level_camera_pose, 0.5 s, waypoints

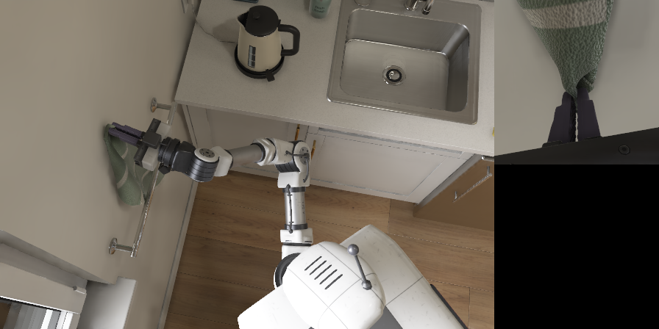R -321 1079 494, -93 -14 35, -36 0 -93, 5. Camera 2470, -1 94 35, 100 1 0
R420770374407486535464500407005

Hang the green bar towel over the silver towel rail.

R422795383406502535465499406004
